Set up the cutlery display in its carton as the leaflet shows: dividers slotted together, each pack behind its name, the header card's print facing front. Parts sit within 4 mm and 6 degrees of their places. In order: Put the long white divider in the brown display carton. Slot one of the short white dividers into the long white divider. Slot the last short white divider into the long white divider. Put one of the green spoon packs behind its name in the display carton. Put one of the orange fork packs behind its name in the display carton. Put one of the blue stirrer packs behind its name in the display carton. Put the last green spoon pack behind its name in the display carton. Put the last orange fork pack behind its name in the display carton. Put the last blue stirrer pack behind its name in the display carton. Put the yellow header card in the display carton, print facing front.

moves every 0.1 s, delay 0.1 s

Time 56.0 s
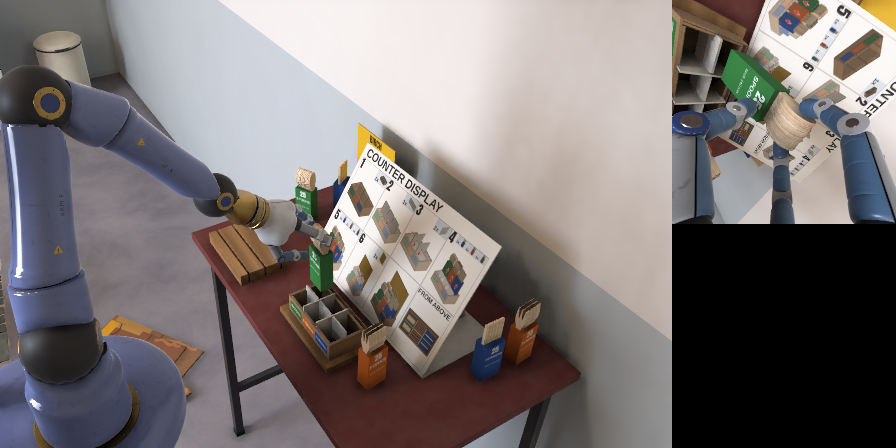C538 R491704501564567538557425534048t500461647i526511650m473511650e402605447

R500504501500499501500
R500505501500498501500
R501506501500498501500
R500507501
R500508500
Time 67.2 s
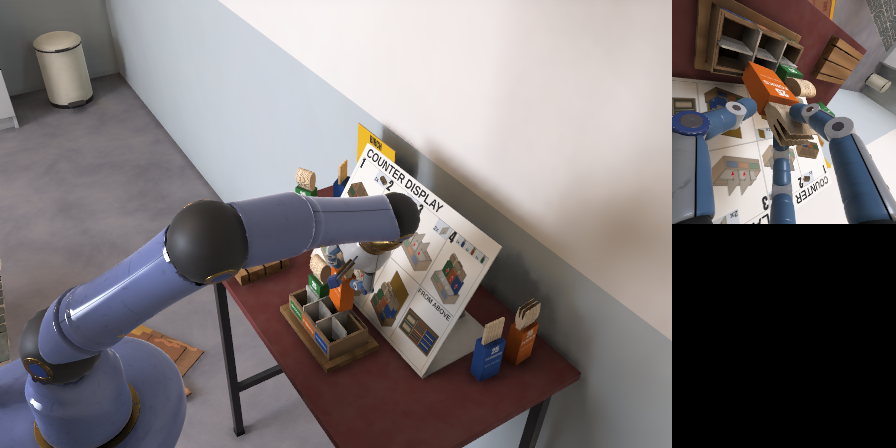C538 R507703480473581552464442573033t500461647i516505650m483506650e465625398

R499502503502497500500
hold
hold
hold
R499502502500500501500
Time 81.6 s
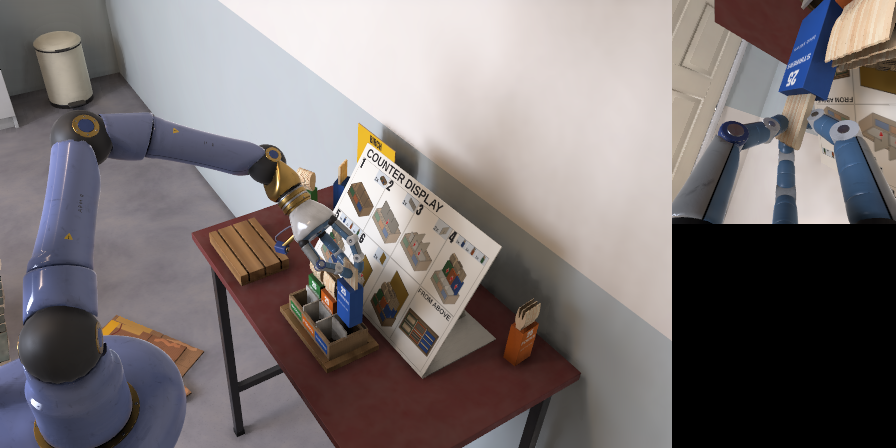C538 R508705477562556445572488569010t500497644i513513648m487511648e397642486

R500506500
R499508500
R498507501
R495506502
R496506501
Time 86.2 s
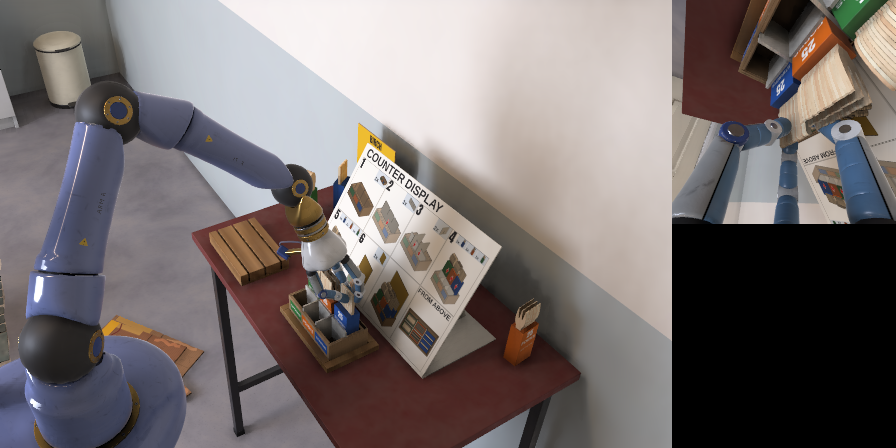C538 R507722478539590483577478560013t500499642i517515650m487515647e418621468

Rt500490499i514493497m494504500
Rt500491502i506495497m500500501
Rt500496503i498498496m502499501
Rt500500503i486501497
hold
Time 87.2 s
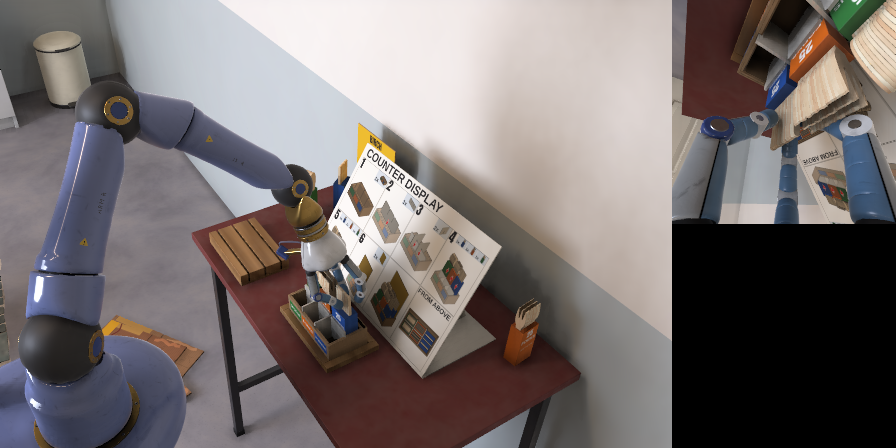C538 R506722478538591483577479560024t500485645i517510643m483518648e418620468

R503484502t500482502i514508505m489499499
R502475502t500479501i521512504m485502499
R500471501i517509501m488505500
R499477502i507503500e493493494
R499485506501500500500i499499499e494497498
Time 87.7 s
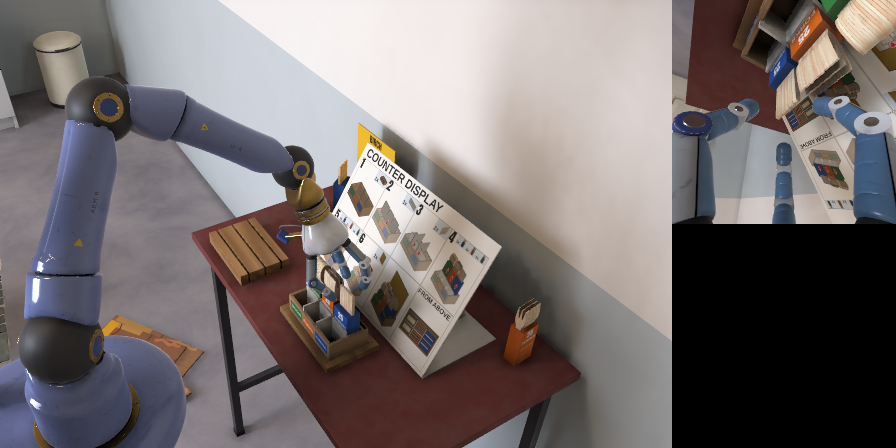C538 R507712479538591483577478560062t500462647i537521648m468519647e416617464

R497490519502498500500
R494492530503497501500
R490494543505495501500
R488495551507494501500
R486496555508493501500
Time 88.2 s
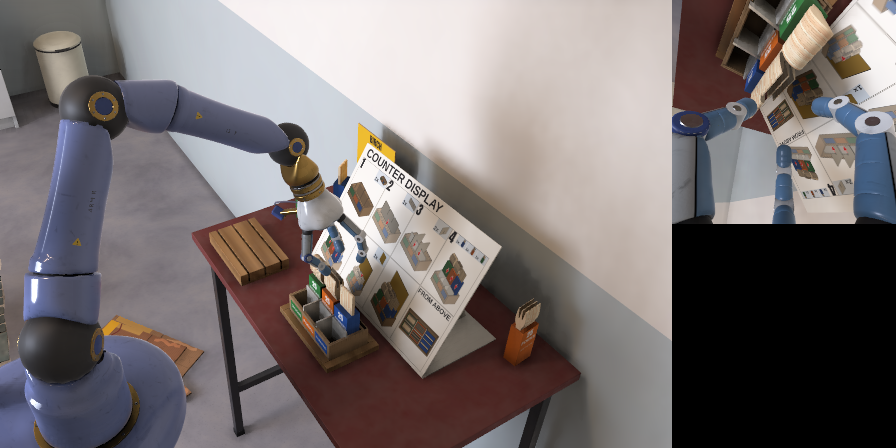C538 R504708491538592489575476562062t500461646i534520647m466520647e414617465

R486497556508492502500
R487499556509491501500
R487500556511491501500
R487501555511491500500
R487503555511490500500e502509509
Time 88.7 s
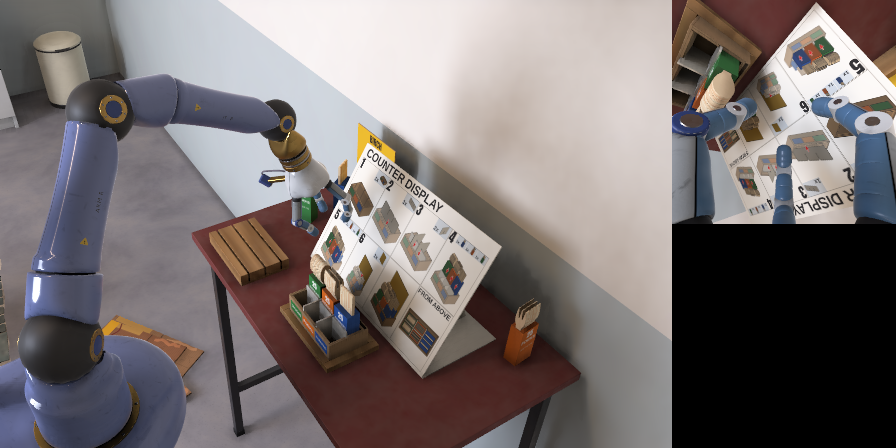C538 R496706523536593510565467568062t500461646i534520647m466520647e415620468

R486505556512490499500
R486506555512490499500
R487507555512490499500
R487510555512491498500
R487513554511492497500
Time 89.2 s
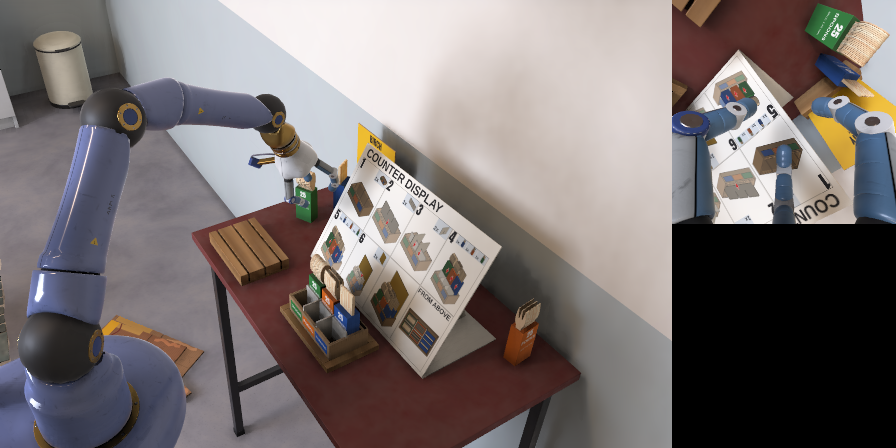C538 R489709553534588533553453571062t500461646i534520647m466520647e417626474

R487514553511492497500
R489515549510493498500
R490515542508494498500
R492514529506496498500
R495511517504497499500
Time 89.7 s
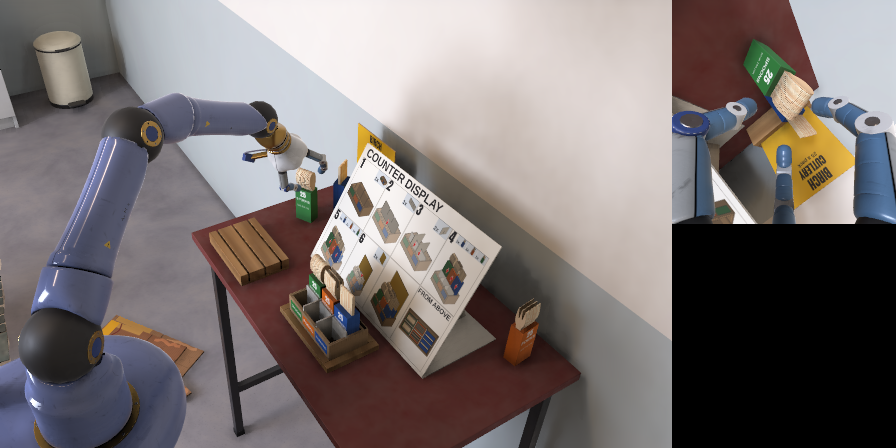C538 R482716578532581550543441568062t500461646i534520647m466520647e420638482

R499506507
hold
R500500500501500500500
hold
hold
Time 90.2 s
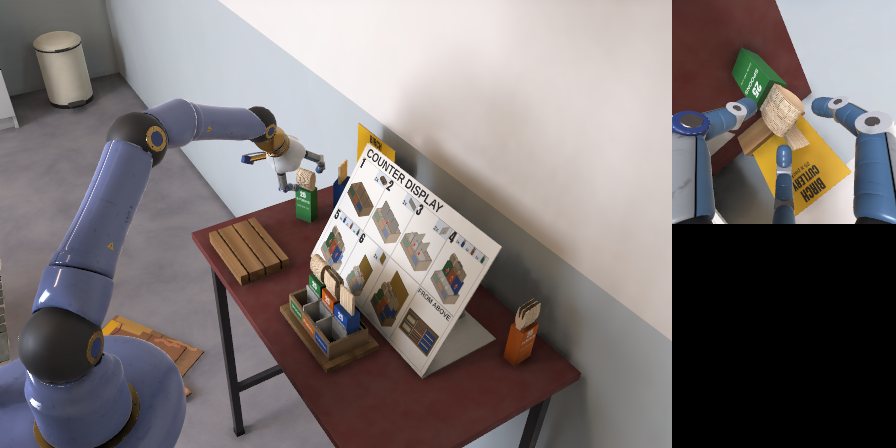C538 R482718581532579552541439567062t500461646i534520647m466520647e421642484

R500506500
R499512500
R499515500
R499513500
R500507499500499500500
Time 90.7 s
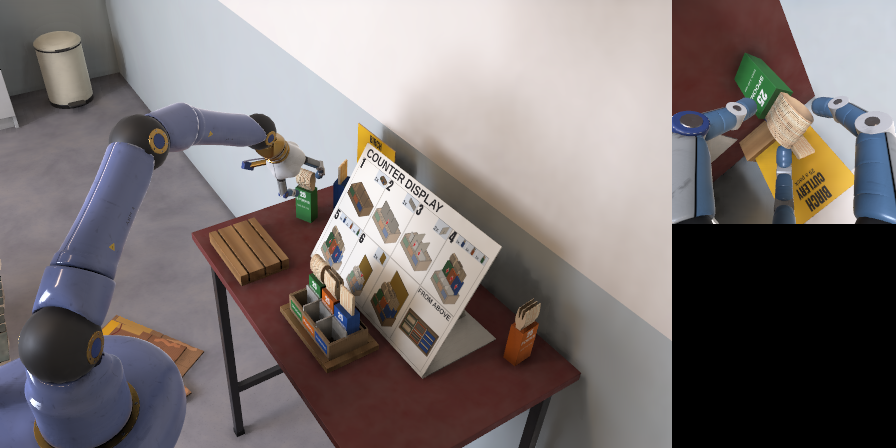C538 R481723581532579552541439567062t500461646i534520647m466520647e421643485

hold
R500500500
hold
R500500500i491495500m509495500
Ri491495501m509495501
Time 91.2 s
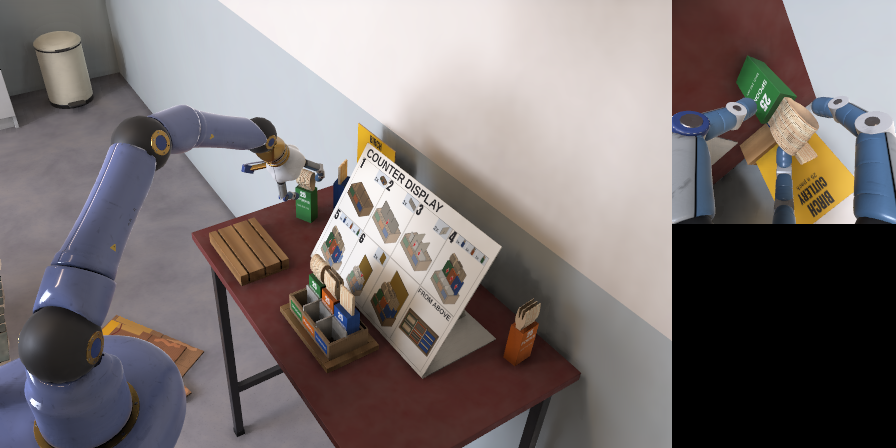C538 R481724581532579553541439568062t500461646i534519647m466520647e422644485

Ri491495501m509495501
Ri490494500m510494500
Ri490495500m510494499
Ri489495499m512494498
Ri488495498
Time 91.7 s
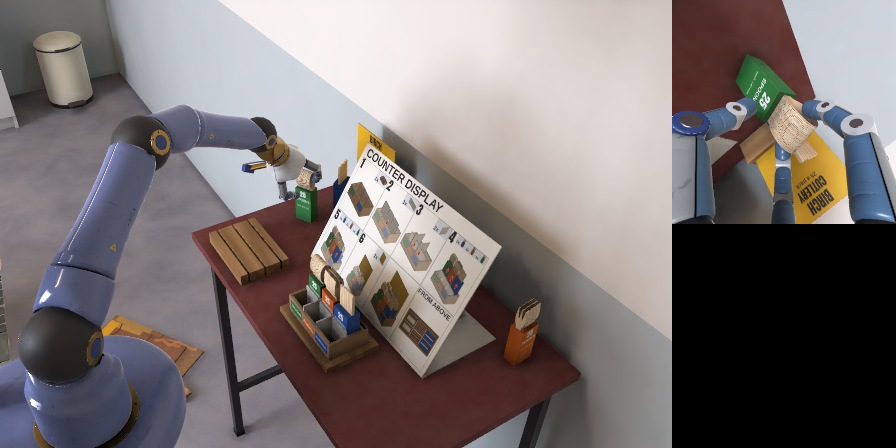C538 R482724581532579553541438567050t500461646i526514649m473514649e422644485

hold
Rm512496497
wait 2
R500498500
R500494500
R500486500
R500480500
R500482500
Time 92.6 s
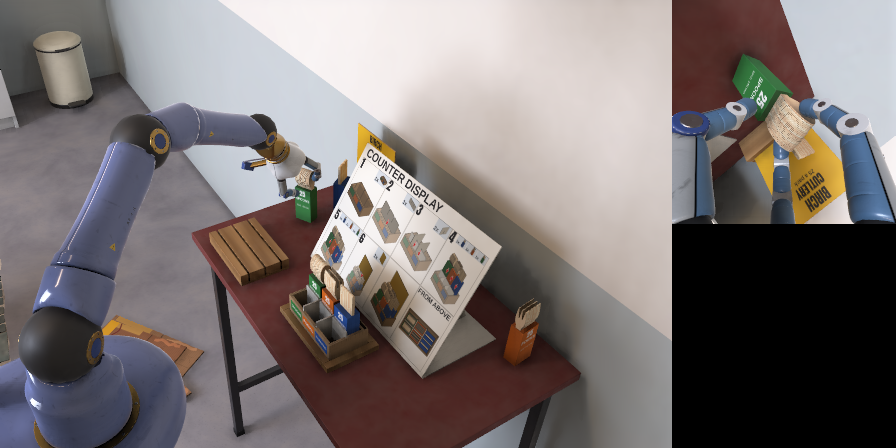C538 R482722581532579553541439568048t500461646i526511650m473512649e421642484

R500488500
hold
R500497500
hold
hold
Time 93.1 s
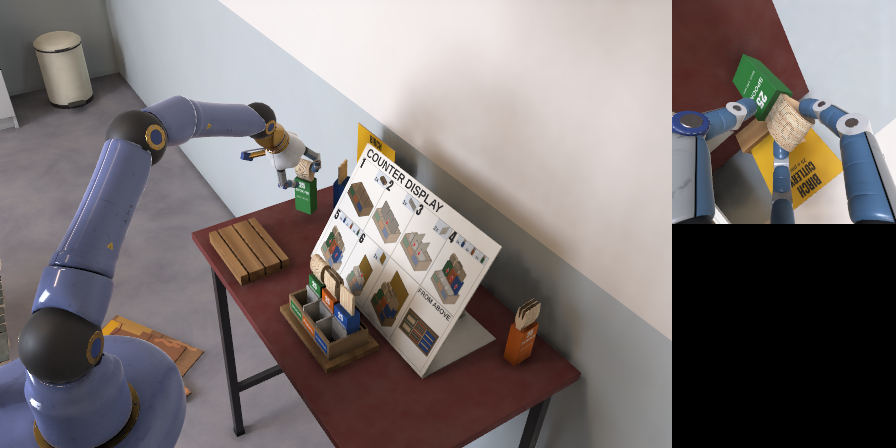C538 R481716581531579553541439568048t500461646i526511650m473512649e421640483

R499498495500501500500
R498496488
R497493477498503501500e489482490
R497490466497505502500e486476486
R495487457497506502500
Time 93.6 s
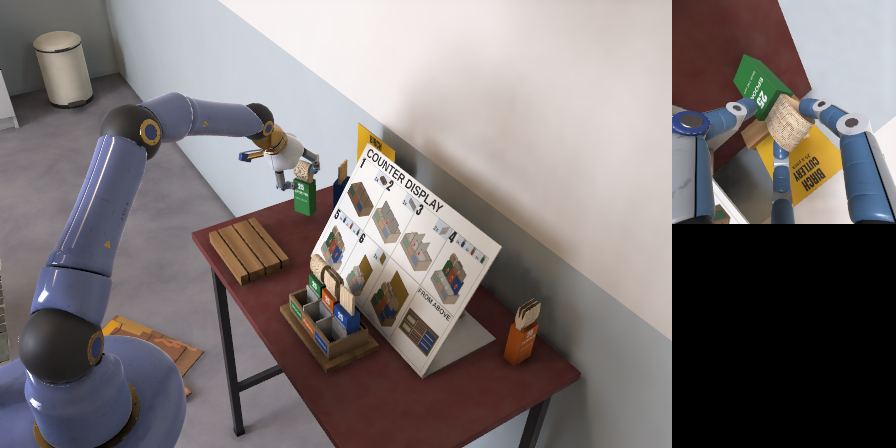C538 R481714576532579551542439567048t500461646i526511650m473512649e419636481

R493485450496508502500
R491486446496509502500
R491487446496510502500
R492488446497511501500
R492489445498511500500
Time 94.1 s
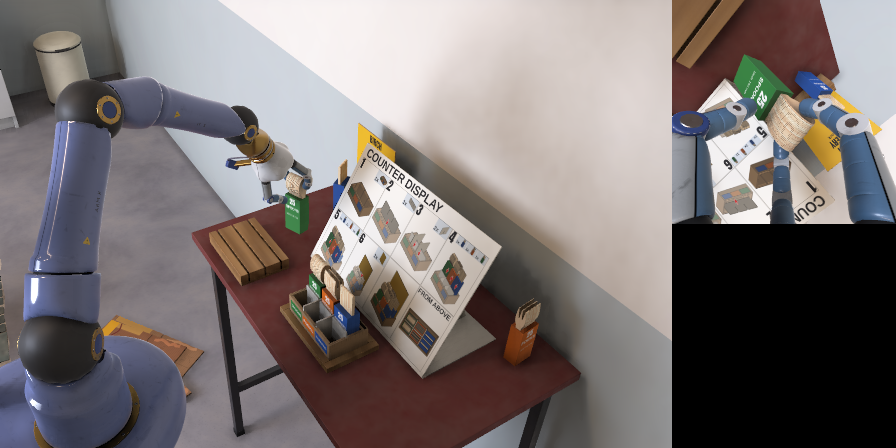C538 R477708551536583543553444563048t500461646i526511650m473511649e409619468

R492490445499511500500
R494491445499511499500
R496492445500511498500
R498494444501510498500
R503496447502509498500
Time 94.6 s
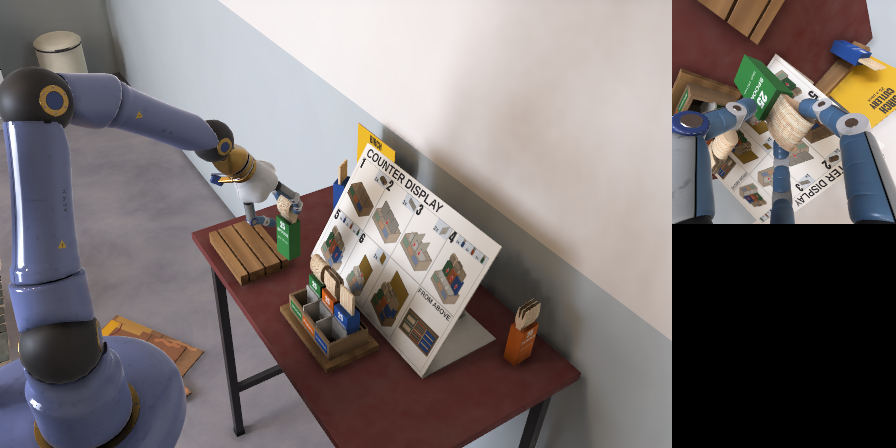C538 R474703522544582536563443552048t500461646i526511650m473511649e398608452

R507498451502508497500
R511501457502507497500
R513503464502505497500
R512504475501504498500
R509504485
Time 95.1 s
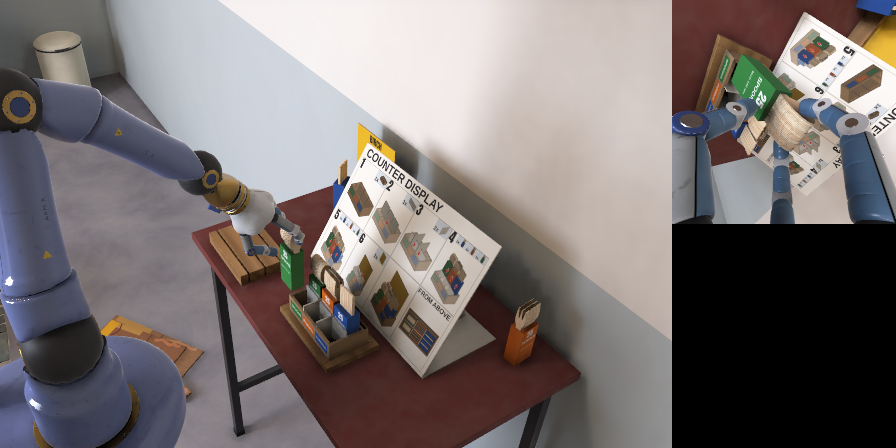C538 R478702498552578534567438541048t500461646i526511650m473511649e396602438

R504502493
hold
hold
hold
R502503501
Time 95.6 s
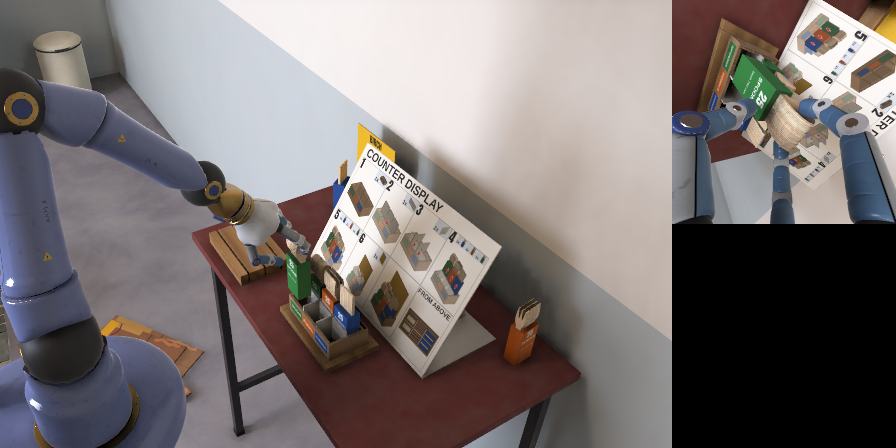C538 R480704494553578533567437540048t500461646i526511650m473511649e398601437

R504505502
R505506502501499501500
R504506502
R503507501
R501508501
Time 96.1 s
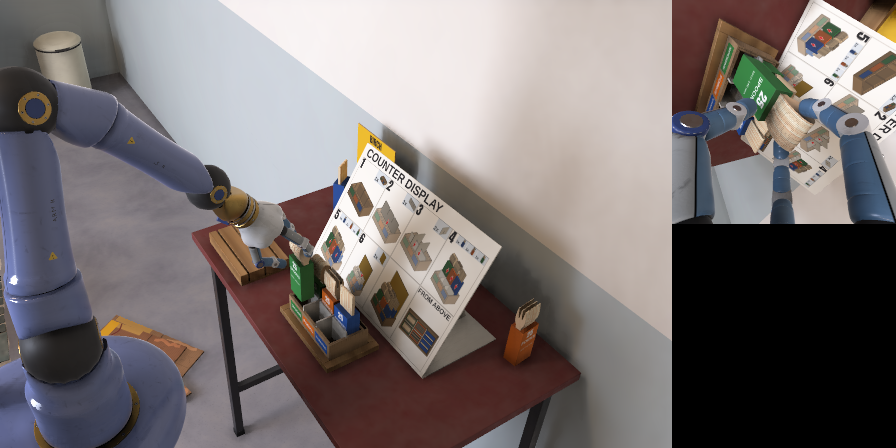C538 R482706495552578534567438540048t500461646i526511650m473511649e402602438

R502507499
R504506498
R504506499
R502508499
hold
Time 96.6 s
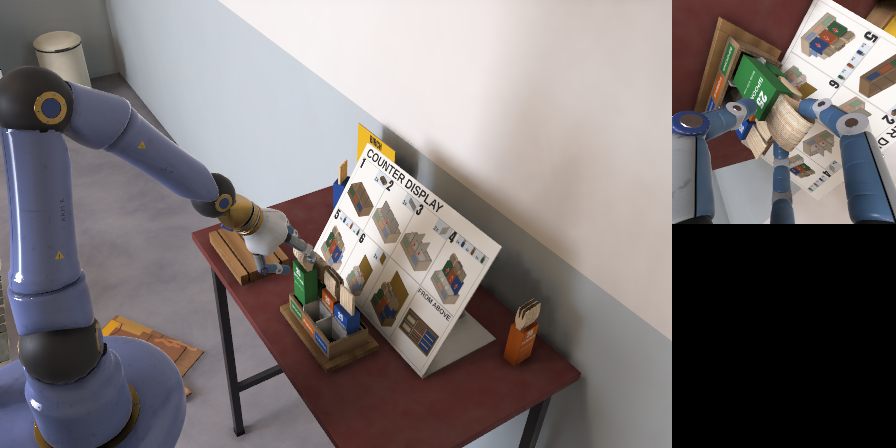C538 R484710495552578534567438540048t500461646i526511650m473511649e405602441

hold
hold
R500500500
hold
hold
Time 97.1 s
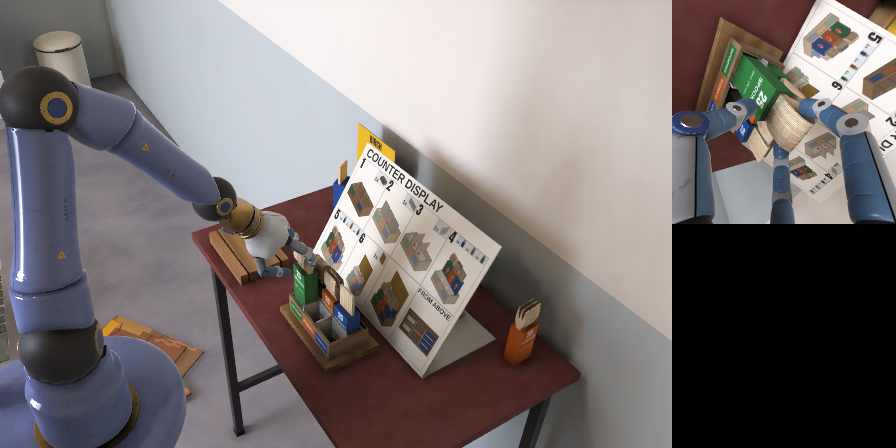C538 R484711495552578534567438540048t500461646i526511650m473511649e406603441

R499510500
R499520500
R500525500
R499523500
R499516499
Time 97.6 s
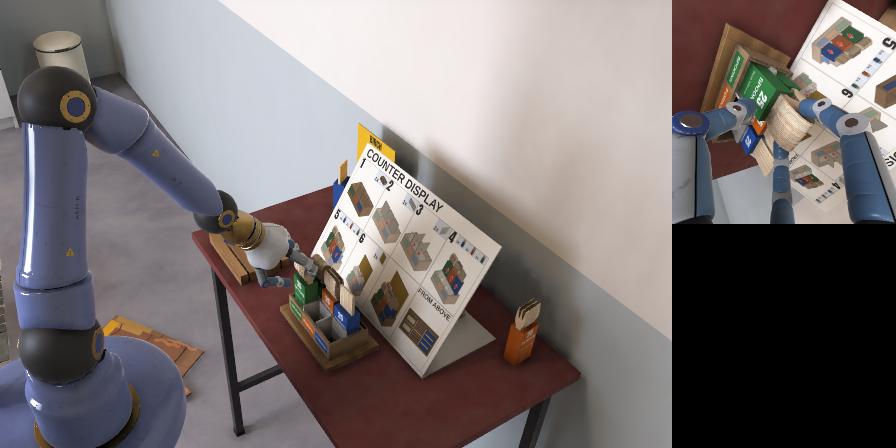C538 R484719495552578534567437540048t500461646i526511650m473511649e410605446

R500508499
R500503500
hold
R500500500500499500500
hold
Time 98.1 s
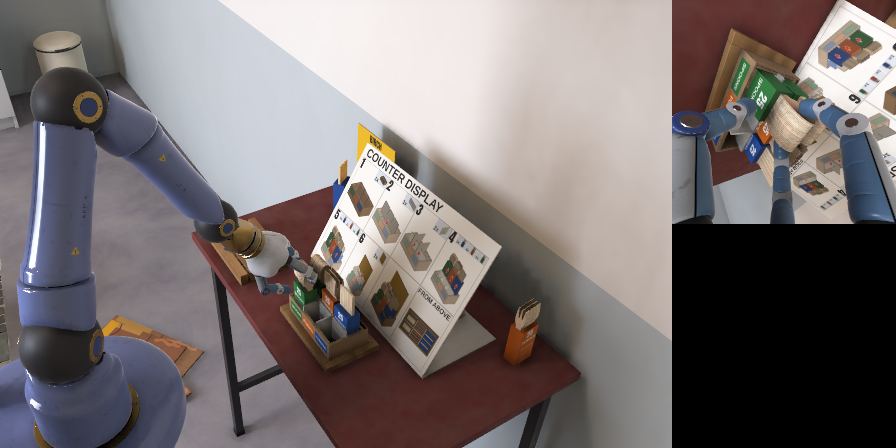C538 R484723495552578534567437540048t500461646i526511650m473512649e413606449

hold
Ri506504500m496502500
Ri511506500m493504500
Rm491505500
Ri506503500m495503500
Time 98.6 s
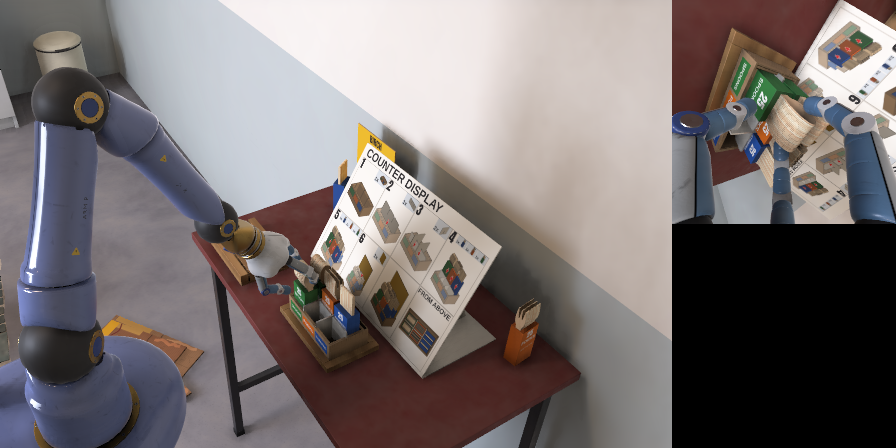C538 R484723495552578535567437540056t500461646i532515650m469514649e413606449

Ri499501499m500501499
Ri496501498m503501498
R500500500i496501498
Ri498501498
Rm501501499
hold
Rm500501499
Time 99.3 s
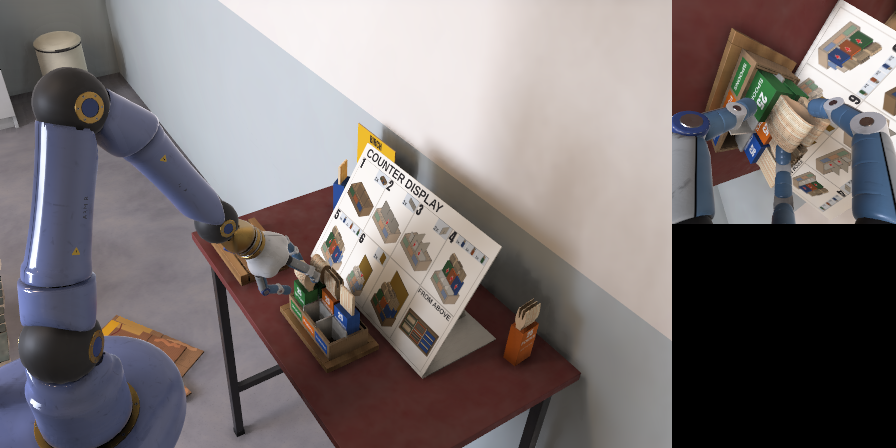C538 R484723495552578535567437540057t500461646i531517647m469517647e413606449

hold
R500499500i503502500m497502500
R500494500
R500488500
R501484499
R502484498
R508486493
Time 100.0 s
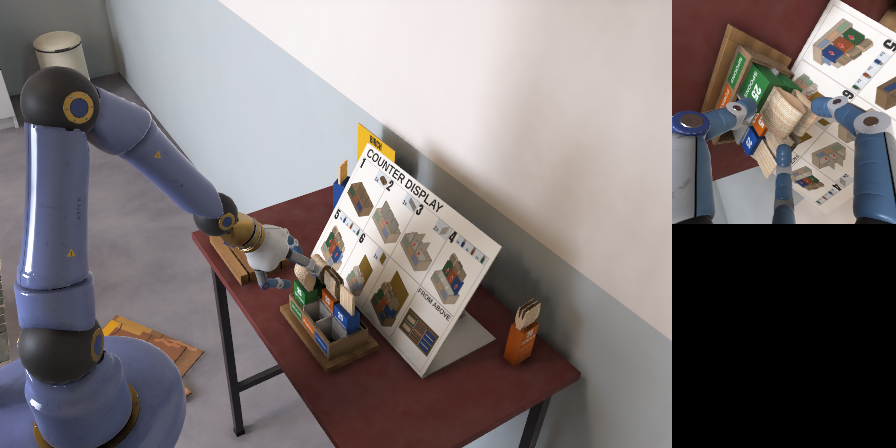C538 R484718495552578535567437541061t500461646i534519647m467519647e411605445

R515488486499500499500
R524488480498500498500
R531488477498500497500
R536488476498500497500
R539487476498500497500
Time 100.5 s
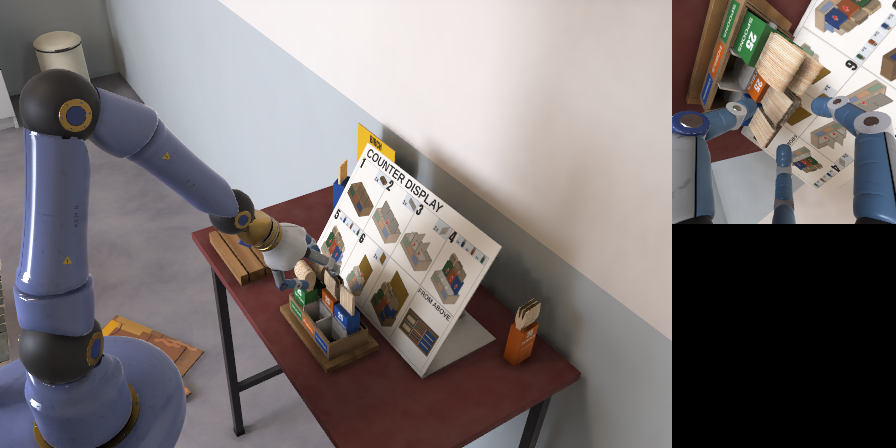C538 R495711486554577533565436542061t500461646i534519647m467519647e415602438

R538487478497499497500
R537488481497499497500
R536489483498499497500
R536490483499499497500
R537490483499499497500
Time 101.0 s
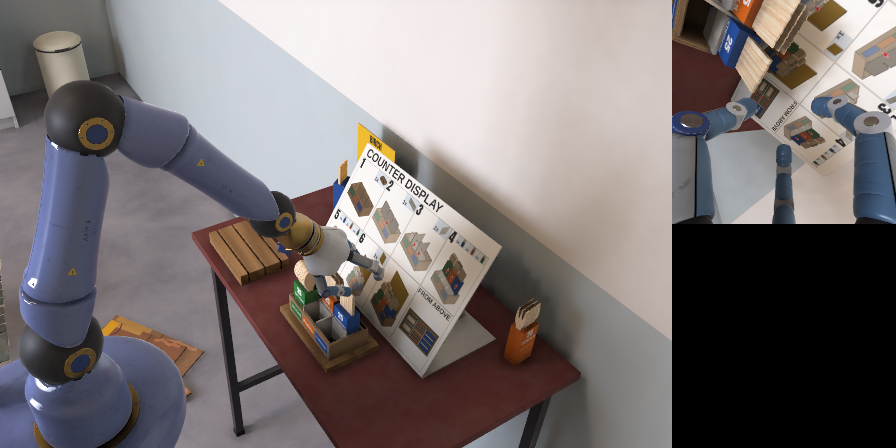C538 R514705476558576531560435546061t500461646i534519647m467519647e425602429

R539490484499498496500
R541490484499498496500
R544491483500498496500
R547491483501497496500
R550491483502496496500
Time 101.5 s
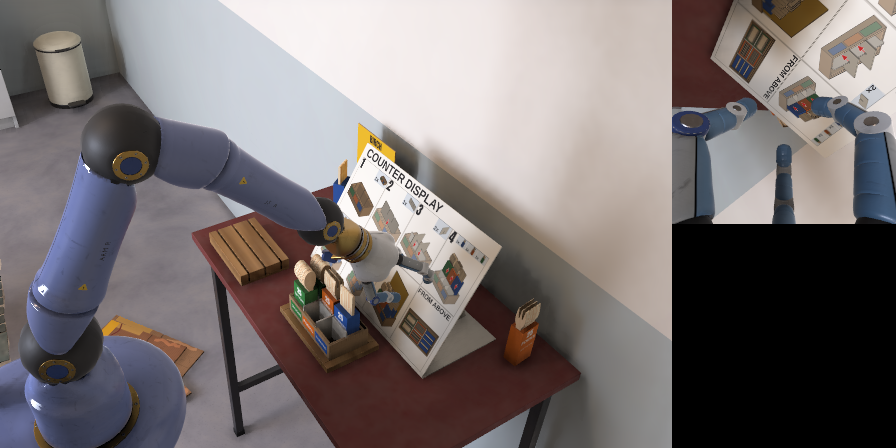C538 R536700468561572531555432549061t500461646i534519647m467519647e438605420

R552492483503495497500
R553494484504494497500
R552497486505494497500
R550500489506494497500
R545504494506494498500
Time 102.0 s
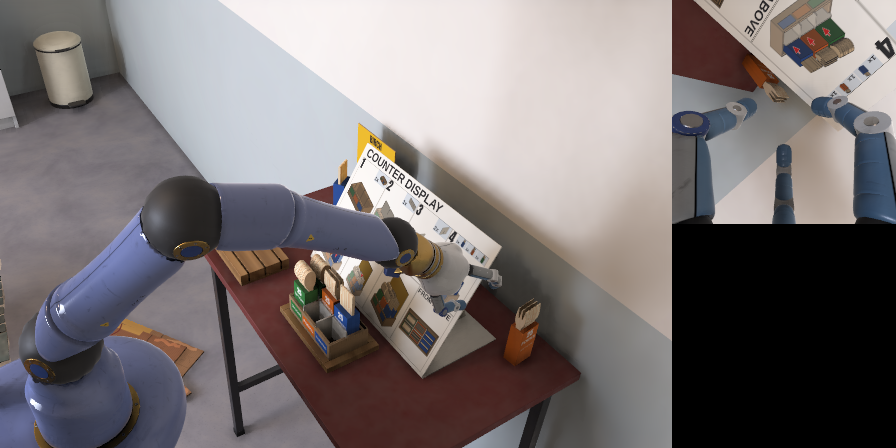C538 R563696460561568541547427550061t500461646i534519647m467519647e458617401

R541507497507494499500
R538512503507494499500
R535516509507495499500
R529520516507495499500
R523521521507495499500
